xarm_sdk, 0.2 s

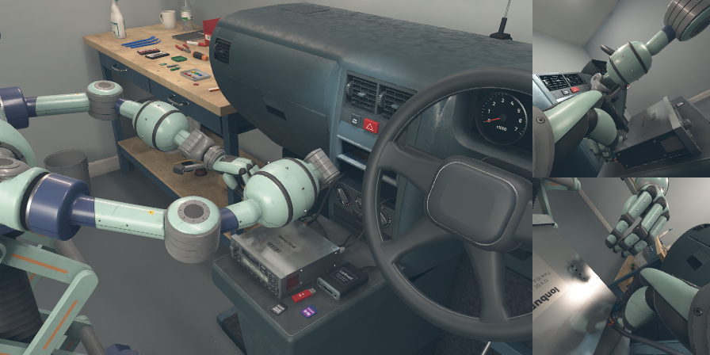R 656 -331 47, 28 4 -96, -5 100 3, 0, tips 15 35 124, 16 54 126, 6 44 66, -10 42 58. L 554 -291 104, 18 -58 -79, -24 76 -61, 0, tips 14 -43 123, 21 -51 126, 4 -49 124, -12 -51 122. Camera 0 -1102 713, 51 71 -49, 80 -60 -2
right.set_servo_cartesian([655.8, -330.7, 46.6, 178.0, 16.2, -177.9])
right.set_gripper_position(0)
right.move_thumb(15.4, 35.0, 123.8)
right.move_index(16.3, 53.9, 125.6)
right.move_middle(6.3, 44.1, 65.9)
right.move_ring(-10.2, 42.3, 57.7)
left.set_servo_cartesian([553.5, -290.7, 103.6, -142.4, -0.1, -162.5])
left.set_gripper_position(0)
left.move_thumb(14.2, -43.2, 123.2)
left.move_index(21.1, -51.1, 125.8)
left.move_middle(3.9, -49.3, 124.5)
left.move_ring(-12.3, -51.0, 121.7)

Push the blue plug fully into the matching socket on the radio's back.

right.set_servo_cartesian([655.7, -330.8, 47.2, 178.0, 16.2, -178.0])
right.move_thumb(16.0, 40.4, 122.1)
right.move_index(16.9, 47.7, 123.5)
right.move_middle(6.3, 44.0, 66.1)
right.move_ring(-10.2, 42.3, 57.6)
left.set_servo_cartesian([532.7, -315.7, 94.1, -142.2, 0.0, -162.6])
left.move_thumb(15.4, -48.4, 121.3)
left.move_index(20.4, -45.0, 123.6)
left.move_middle(4.1, -48.1, 123.8)
left.move_ring(-12.3, -50.5, 121.7)
